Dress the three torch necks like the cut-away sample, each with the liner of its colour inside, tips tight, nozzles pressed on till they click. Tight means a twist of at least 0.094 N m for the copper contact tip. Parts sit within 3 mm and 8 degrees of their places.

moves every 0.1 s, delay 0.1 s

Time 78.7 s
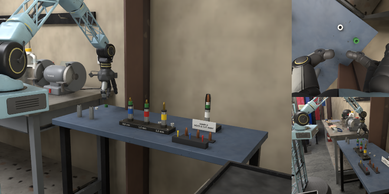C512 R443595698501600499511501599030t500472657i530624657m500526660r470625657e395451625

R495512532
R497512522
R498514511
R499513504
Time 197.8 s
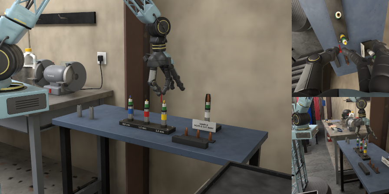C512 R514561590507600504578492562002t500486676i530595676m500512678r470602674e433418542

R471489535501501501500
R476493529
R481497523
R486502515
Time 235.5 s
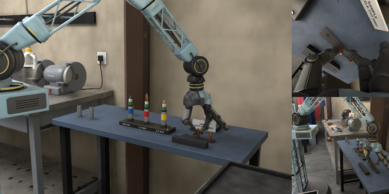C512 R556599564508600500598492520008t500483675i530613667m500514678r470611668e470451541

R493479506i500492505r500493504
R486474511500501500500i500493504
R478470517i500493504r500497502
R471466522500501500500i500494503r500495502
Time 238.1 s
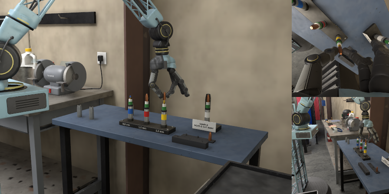C512 R521567590508600500599493514008t500483675i530595677m500514678r470596676e438422552

R500505500
R500505499
R499505499500501499500
R500504500
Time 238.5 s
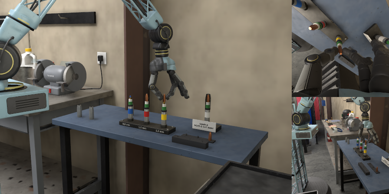C512 R521569590508600500599493514008t500483675i530595677m500514678r470596676e439423553

hold
R500501500
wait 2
R500500500500504500500t500509497i500502499m500486494r500501499
R500500501500509500500i500503498m500485494r500502499
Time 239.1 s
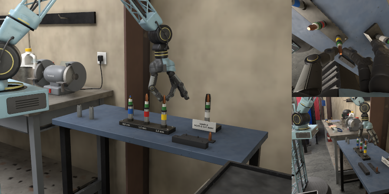C512 R521570590508600500599492513008t500483675i530595677m500514678r470596676e439423553

R500500501500515500500t500503499i500501500m500495498r500501500
R500500501500519500500t500499500i500499501m500501500r500499501
R500501501500520500500i500498501
R500502501500519500500t500499500m500501500
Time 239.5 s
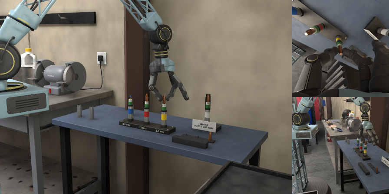C512 R521570590508600498599492491010t500482676i530596676m500516678r470596676e438423557

R500503500500515500500t500499500m500501500
R500503500500510500500t500497500m500503500
R501503501501505504500t500495500m500504500
R501504504503502507500t500497500i500505497r500505497
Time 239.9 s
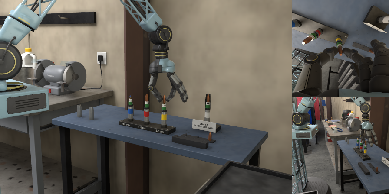C512 R521571590507600497596492473014t500480676i530595676m500518678r470596677e438425560

R497504510502500506500t500498500i500517491r500515492
R490502514t500499500i500520488r500521487
R490499505i500518488r500518487
R494499489i500513490r500510492
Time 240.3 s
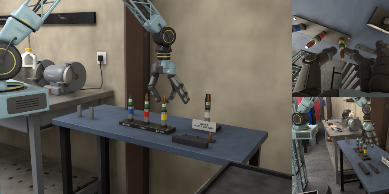C512 R519572595501600499596499472020t500478676i530612667m500521678r470613667e440426560

R493500479r500508494
R488501477r500507494
R503499482m500493498
R524500488m500491498
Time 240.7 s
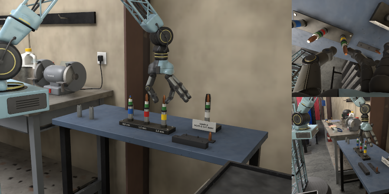C512 R516572587501600499596499472022t500477676i530622659m500523678r470621660e439424556

R528501499i500501499m500497499r500502498
R514501512i500502499m500500501r500502498
R508498519m500501500r500502498
R512499521i500501499m500501500
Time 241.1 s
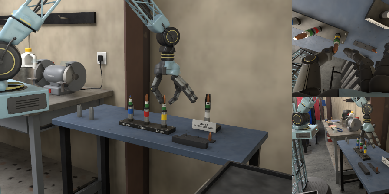C512 R524572590500600499596499472024t500473677i530624658m500520678r470623658e443428558

R498501517t500504499e499501504
R475500511t500505498
R472498500t500503499
R485499488t500501500r500501500
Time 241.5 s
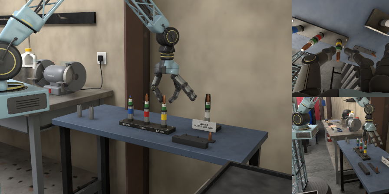C512 R520572594501600499596499472021t500477676i530624657m500521678r470624657e440426559

R492501481
R488501478t500499500
R503499482m500493498
R525500488m500491498
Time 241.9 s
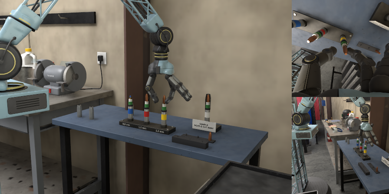C512 R516572587501600499596498472023t500477676i530624657m500523678r470625657e439424556

R528501500m500497499
R514501512i500501500m500500501
R508499520t500501500
R512499521
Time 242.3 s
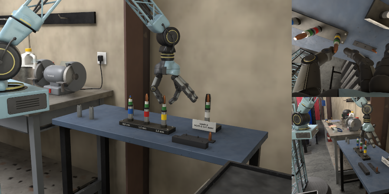C512 R524572590500600499596499472024t500473676i530625657m500520678r470625657e444428557

R497500517
R475500511t500506499
R472499500
R486499488t500501500
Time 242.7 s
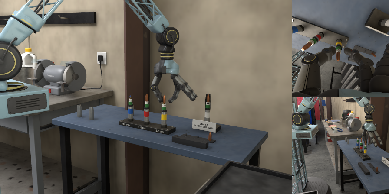C512 R518572594501600499596499472021t500477676i530625657m500521679r470625657e440426560

R491501480m500500499
R488501478t500499500m500497498
R503499483m500493498
R525500488m500492497
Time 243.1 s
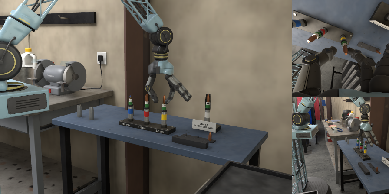C512 R516572588501600499596499472024t500477676i530625657m500525679r470625657e439424556

R528501499500500501500m500497499
R514500512m500500501
R508498520m500501501
R512499522
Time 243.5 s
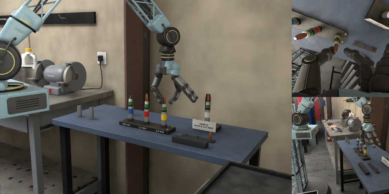C512 R523572588500600499596500472023t500474677i530625657m500520678r470625657e443428558

R497501517t500505499
R475500511
R472498500
R486499488t500501500
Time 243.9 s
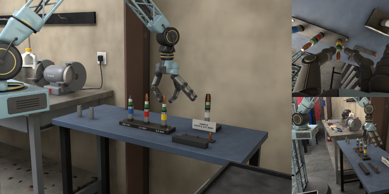C512 R518572595501600499596499472021t500477676i530625657m500521678r470625657e440426560

R492501480
R488501477t500499500
R503499482m500493498
R525500488m500492498e516509492
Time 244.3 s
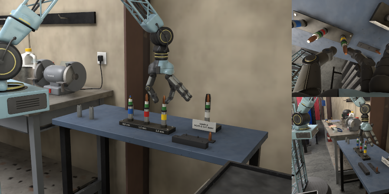C512 R516572588501600499596499472024t500477676i530625657m500525679r470625657e439424556

R528502499m500497499
R514501512m500500501
R508499520m500501500
R513499521t500503499
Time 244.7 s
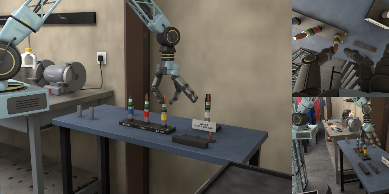C512 R523572588500600499596500472024t500474677i530625657m500521678r470624657e444428557

R504500511
R487500502t500506498
R483499499t500505499
Rt500502500
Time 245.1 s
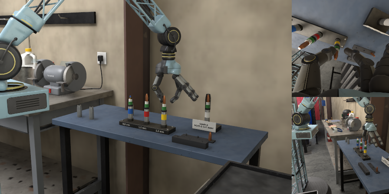C512 R522572592501600499596499472021t500477675i530625657m500521678r470624657e442427559

R500500500t500500501
Rt500499500
Rt500499500
hold
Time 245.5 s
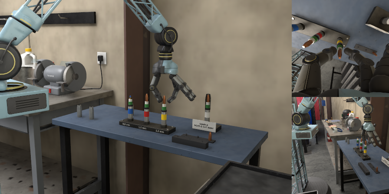C512 R522572592501600499596499472020t500477676i530625657m500521678r470624657e442427558

R499500501
R493500506
R487500510
R489500501
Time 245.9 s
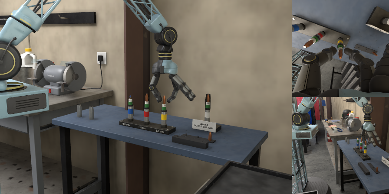C512 R519572594501600499596499472021t500477676i530625657m500521678r470624657e441426559

R494499488
R492500480
R488500478500501501500
R504500482m500492499
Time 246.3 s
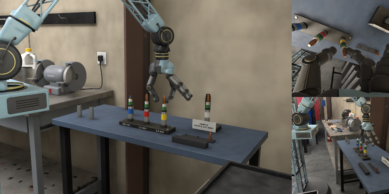C512 R517572590501600499596499473028t500477676i530625657m500528679r470624657e439424557

R525500488m500491498
R528501500m500497499
R514500512
R508499519m500501500
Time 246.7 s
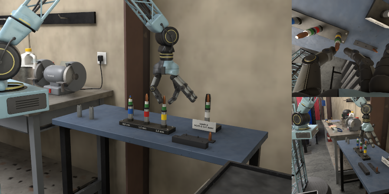C512 R524572587499600499596500472021t500475676i530625657m500520678r470624657e443427556

R512500521
R497501518t500505499
R475500512
R472498500
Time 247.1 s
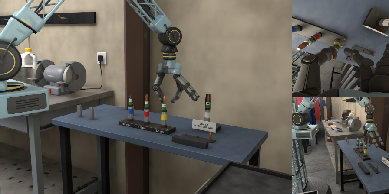C512 R524573594500600499596500472021t500476676i530625657m500521678r470624657e442427560

R486499487t500501500
R492501480
R488501477t500499500
R503498482m500493499
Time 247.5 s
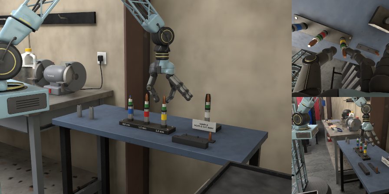C512 R516572589501600499596499472027t500477676i530625657m500527679r470624657e439424557

R525499488m500491498
R528501499m500497500
R514501512e510508503
R508499520t500501500m500501500
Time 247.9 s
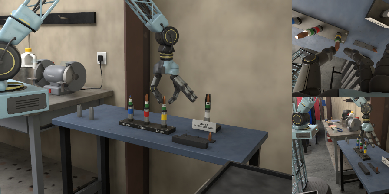C512 R524572586499600499596500472021t500475676i530625657m500520678r470624657e443427556

R512500521t500503499
R497501517
R474500512t500506498
R472498500t500503499
